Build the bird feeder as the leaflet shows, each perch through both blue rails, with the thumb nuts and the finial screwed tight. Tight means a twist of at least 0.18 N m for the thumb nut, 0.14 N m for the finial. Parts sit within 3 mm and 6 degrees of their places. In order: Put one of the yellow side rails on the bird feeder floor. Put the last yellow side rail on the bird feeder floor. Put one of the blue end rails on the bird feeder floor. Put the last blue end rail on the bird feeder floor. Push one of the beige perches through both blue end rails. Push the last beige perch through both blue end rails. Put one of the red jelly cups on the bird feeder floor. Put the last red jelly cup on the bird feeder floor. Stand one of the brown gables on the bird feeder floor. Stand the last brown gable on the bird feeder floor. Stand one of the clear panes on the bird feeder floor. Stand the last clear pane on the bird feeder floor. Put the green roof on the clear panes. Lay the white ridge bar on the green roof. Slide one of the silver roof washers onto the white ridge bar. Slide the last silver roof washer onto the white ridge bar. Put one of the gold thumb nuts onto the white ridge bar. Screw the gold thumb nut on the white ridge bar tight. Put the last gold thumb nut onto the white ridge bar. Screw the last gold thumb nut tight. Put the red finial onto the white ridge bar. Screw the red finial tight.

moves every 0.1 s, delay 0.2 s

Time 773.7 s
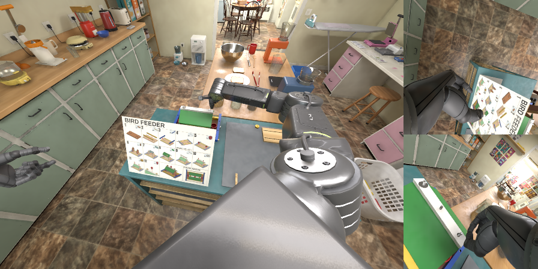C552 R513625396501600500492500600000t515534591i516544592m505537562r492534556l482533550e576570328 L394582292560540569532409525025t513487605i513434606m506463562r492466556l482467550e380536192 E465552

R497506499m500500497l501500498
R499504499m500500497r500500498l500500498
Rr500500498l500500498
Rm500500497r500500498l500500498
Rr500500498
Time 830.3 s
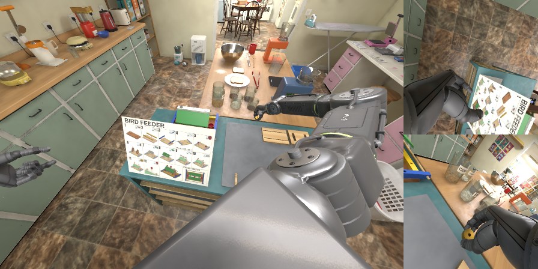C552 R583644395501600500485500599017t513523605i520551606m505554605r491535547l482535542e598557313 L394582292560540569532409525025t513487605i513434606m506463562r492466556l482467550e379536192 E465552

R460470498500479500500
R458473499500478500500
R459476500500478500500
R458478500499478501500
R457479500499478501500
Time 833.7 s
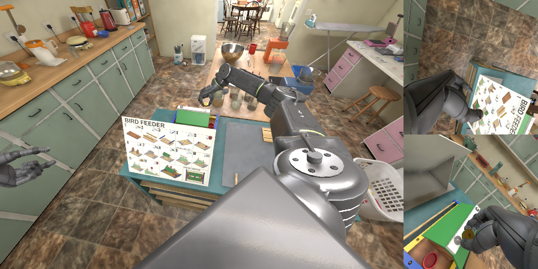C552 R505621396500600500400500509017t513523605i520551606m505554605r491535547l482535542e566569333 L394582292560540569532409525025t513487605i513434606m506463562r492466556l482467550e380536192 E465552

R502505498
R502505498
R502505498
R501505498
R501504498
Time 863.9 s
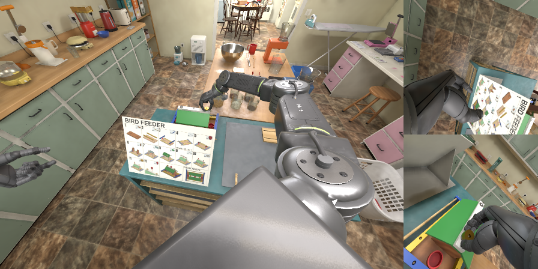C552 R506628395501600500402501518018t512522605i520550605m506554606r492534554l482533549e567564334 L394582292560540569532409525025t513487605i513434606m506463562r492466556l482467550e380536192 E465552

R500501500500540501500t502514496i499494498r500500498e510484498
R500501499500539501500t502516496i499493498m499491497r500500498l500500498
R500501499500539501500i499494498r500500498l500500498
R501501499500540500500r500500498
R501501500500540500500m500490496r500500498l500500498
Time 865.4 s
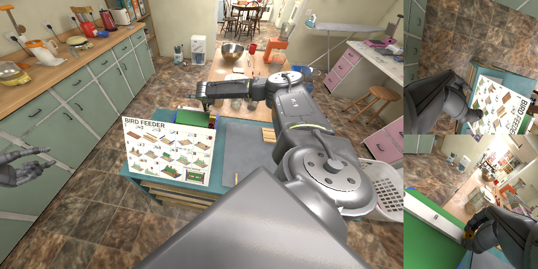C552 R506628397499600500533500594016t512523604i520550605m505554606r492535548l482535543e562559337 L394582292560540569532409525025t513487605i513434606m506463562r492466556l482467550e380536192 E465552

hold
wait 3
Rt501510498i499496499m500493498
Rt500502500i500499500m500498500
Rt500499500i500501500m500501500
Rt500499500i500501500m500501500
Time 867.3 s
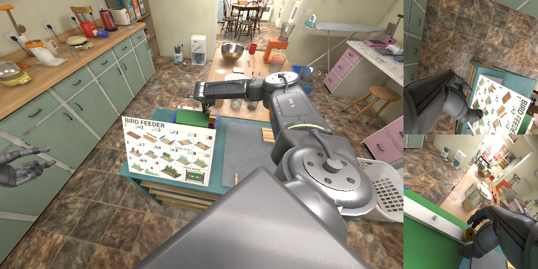C552 R506628396500600500538500593047t513510605i520569605m505569605r491534552l482534548e560560337 L394582292560540569532409525025t513487605i513434606m506463562r492466556l482467550e380536192 E465552

hold
Rr500500502l501499501
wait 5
R501500499
hold
hold
R501500500
hold
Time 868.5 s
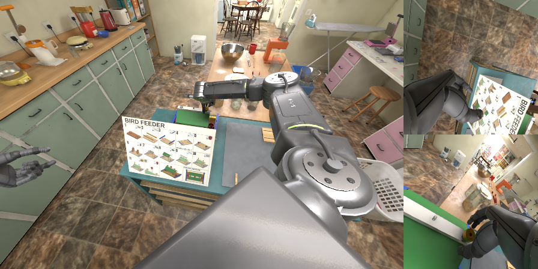C552 R506628396500600500538500593047t513509605i520569605m505569605r491534556l482533550e560560337 L394582292560540569532409525025t513487605i513434606m506463562r492466556l482467550e380536192 E465552

hold
R500499499500491500500
R500499499500481500500
R501498499500468500500
R501498498500459500500
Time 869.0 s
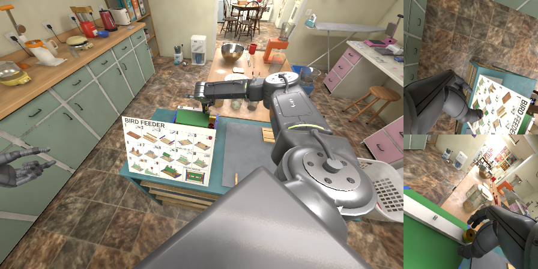C552 R506628396500600500532500595047t513509605i520569605m505569605r491534556l482533550e560560337 L394582292560540569532409525025t513487605i513434606m506463562r492466556l482467550e380536192 E465552

R501498498500452501500
R501498497500450501500e523493492
R501498497499449501500
R501498498500449501500
R501498499500449501500
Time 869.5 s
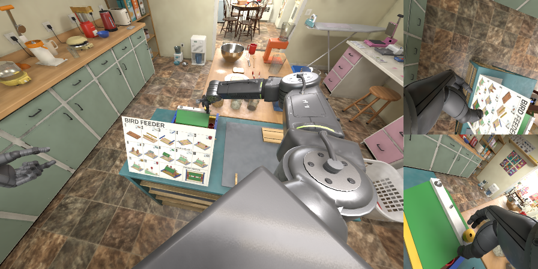C552 R505628396501600499468501595047t513510605i520569605m505569605r491534556l482533550e571558334 L394581292560540569532409525025t513487605i513434606m506463562r492466556l482467550e380536192 E465552

R501498500501450501500
R501497499500450501500
R500497499500451502500
R499497498500457503500
R499498498500467503500
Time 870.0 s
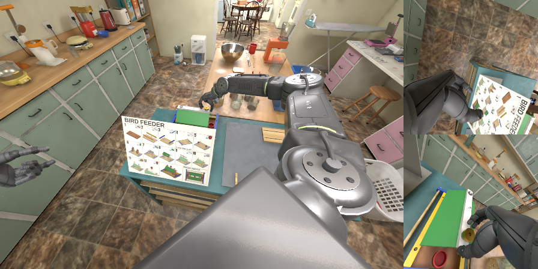C552 R506628396502600500411502545047t513510605i520569605m505569605r491534556l482533550e572558333 L394581292560540569532409525025t513487605i513434606m506463562r492466556l482467550e380536192 E465552

R500499498500480501500
hold
hold
hold
hold
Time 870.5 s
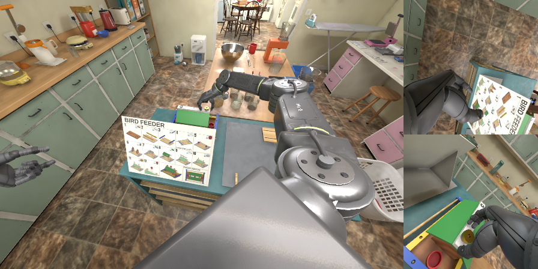C552 R506627395500600500400500509047t513510605i520569605m505569605r491534556l482533550e566563334 L394581292560540569532409525025t513487605i513434606m506463562r492466556l482467550e380536192 E465552

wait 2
Rt500505500i500495500m500495500
hold
Ri500495500m500495500
Rt500504500i500495500m500495500
Rt500505500i500495500m500495500
Ri500495500m500495500
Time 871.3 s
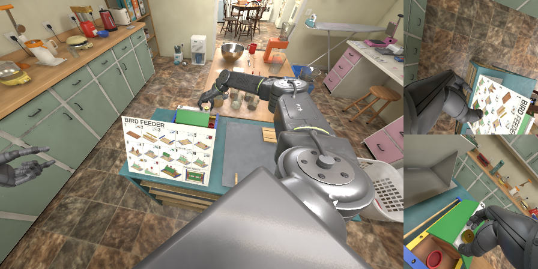C552 R506627395500600500400500509038t513514605i520564605m505564605r491534556l482533550e566563335 L394581292560540569532409525025t513487605i513434606m506463562r492466556l482467550e380536192 E465552

Rt500505500i500495500m500495500
Rt500505500i500495500m500495500
Rt500505500i500495500m500495500
Rt500506500i500495500m500495500
Rt500500499i500495500m500500499
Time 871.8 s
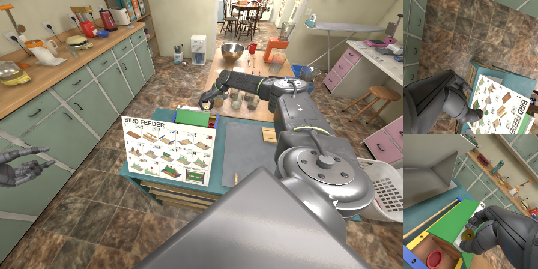C552 R506627395500600500400500509024t513520605i520557605m505557605r491534556l482533550e566563335 L394581292560540569532409525025t513487605i513434606m506463562r492466556l482467550e380536192 E465552

Ri500494500
R501499499500503500500t500508498i499498499m500496499r500500499
R501499499500509500500t500515497i499497499m500494499r500500497l500500498
R501499500501519500500t500512498i499499499m500495499e511492497
R500500500501528500500i499496499
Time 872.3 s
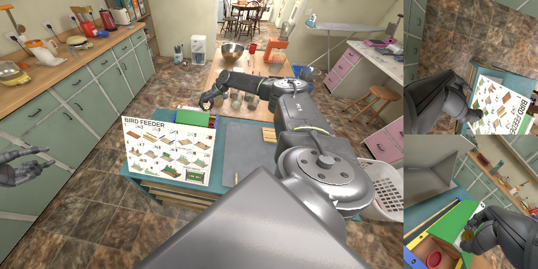C552 R506627395500600500400500510021t513520604i521552606m505555605r491534556l482533550e566563335 L394581292560540569532409525025t513487605i513434606m506463562r492466556l482467550e380536192 E465552

R500500500500534500500t501511497i499495498m499493497r500500498l501500498
R500500499500537500500t502512497i499494498m499492497r500500498
R500500499500538501500t502514496r500500498l501500498
R500500499500538501500t503516496i499494498m500492497r500500498l500500498
R500500499500538501500m500491497r500500498
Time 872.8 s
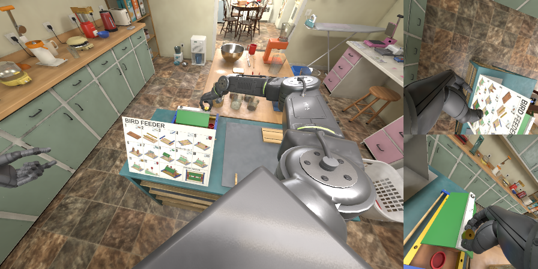C552 R506628396501600500413501549018t512523604i520552605m505555605r492534552l483533547e572560333 L394582292560540569532409525025t513487605i513434606m506463562r492466556l482467550e380536192 E465552

R500500499500538500500r500500498l500500498e495494503
R500500500501538500500r500501498l500501498
R500499500501538500500
R500500500501539500500
R500500500501539500500
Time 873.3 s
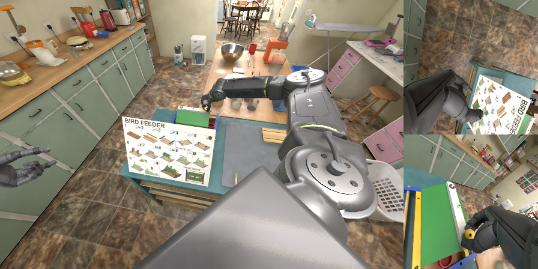C552 R506628396500600499453501589017t512524605i520552605m505555605r492534549l482533544e573556333 L394582292560540569532409525025t513487605i513434606m506463562r492466556l482467550e380536192 E465552

R500500500500539500500r500501499l500501499
R501500500500538500500e474502509
R501500499500535499500
R501500499500529499500
R501500499500520499500
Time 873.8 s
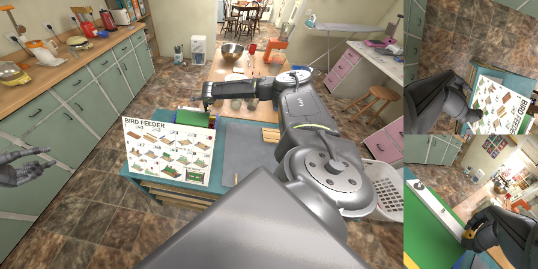C552 R506628396499600500510500599017t513524605i520552605m505555605r492535548l482535543e565558336 L394582292560540569532409525025t513487605i513434606m506463562r492466556l482467550e380536192 E465552

hold
Rt502513496i499495498r500501499
Rt502510497i499496499m499492497
hold
hold
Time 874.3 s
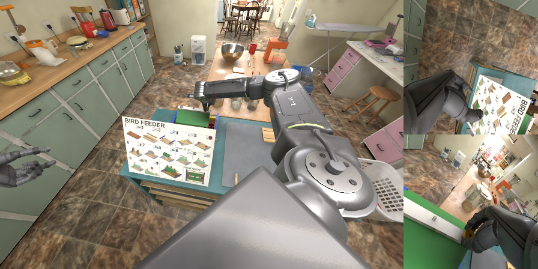C552 R506628396500600500537500593017t513524605i520552605m505555605r492535547l482535543e560558337 L394582292560540569532409525025t513487605i513434606m506463562r492466556l482467550e380536192 E465552

Rt501508498i499497499m500494498
Rt500503500i500499500m500498500
Rt500499500i500501500m500501500
Rt500499500i500501500m500501500
Rt500498500i500502500m500502500
Rt500498500i500502500m500502500
Rt500494500i500507500m500506500r500499501l500500501
Rt500490500i500512500m500510500l500499503
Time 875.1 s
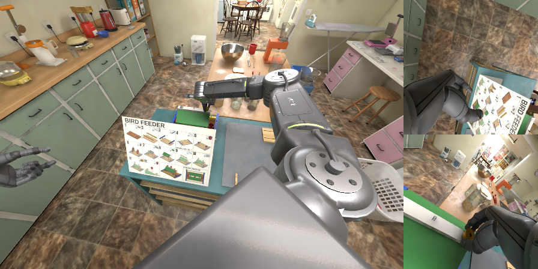C552 R506628396501600500537500593021t513522605i520554605m505557606r492536547l482535543e559558337 L394582292560540569532409525025t513487605i513434606m506463562r492466556l482467550e380536192 E465552

Rt500492500r500499504l500498505
Rr500499503l500499504
Rr500499506l500500502
Rl501500501
R500499499500499500500l501500501
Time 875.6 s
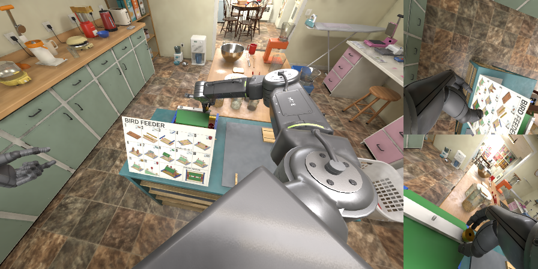C552 R506628396500600500537500593041t513513605i520566606m505567606r492535550l482533547e559558337 L394582292560540569532409525025t513487605i513434606m506463562r492466556l482467550e380536192 E465552

R500499499500491500500r500500502l501499502
R500499499500481500500
R501499498500467500500
R501499498500457501500l500500501
R501499498500450501500e527494491
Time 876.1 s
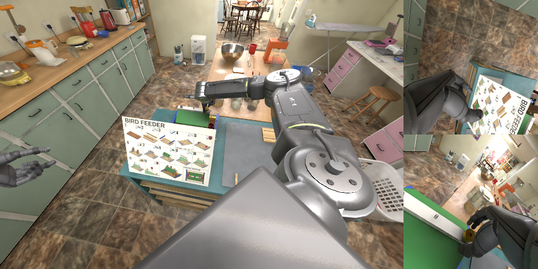C552 R506628396501600500528500596043t513512605i520567606m505567606r492534555l482533549e561558337 L394582292560540569532409525025t513487605i513434606m506463562r492466556l482467550e380536192 E465552

R501499498500448501500
R501499498499448501500
R501498499500449501500
R501498500500450501500
R501497500501451501500
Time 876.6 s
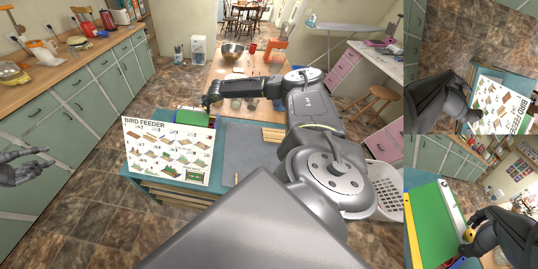C552 R505628396501600499457501590043t513512605i520567606m505567606r492534555l482533550e572555333 L394581292560540569532409525025t513487605i513434606m506463562r492466556l482467550e380536192 E465552

R501497500501450501500
R500497499500449502500
R499497498500454503500
R499497497500462502500
R500498497500475501500
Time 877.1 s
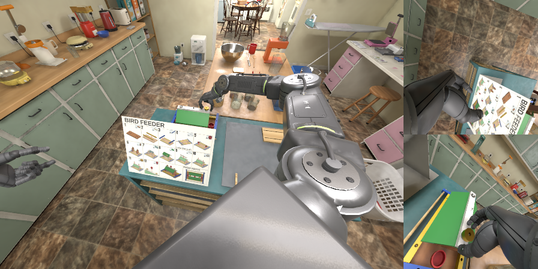C552 R506628396502600500407502536043t513512605i520567606m505567606r492534555l482533550e570560333 L394581292560540569532409525025t513487605i513434606m506463562r492466556l482467550e380536192 E465552

hold
R500499498500496500500
R500499498
hold
Rt500504500i500496500m501495500
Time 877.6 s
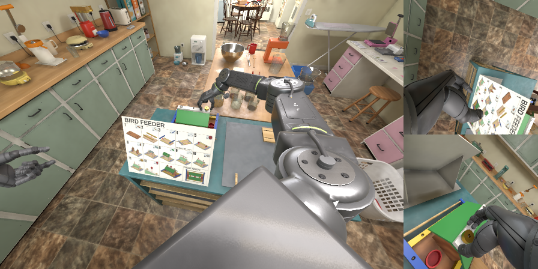C552 R506627395500600500400500500043t513512605i520567606m505567606r492534555l482533550e564563335 L394581292560540569532409525025t513487605i513434606m506463562r492466556l482467550e380536192 E465552

Rt500505500i500495500m501494500
Ri500495500m500494500
Rt500505500i500494500m500494500
Rt500505500i500494500m500494500
Ri500494500m500494500
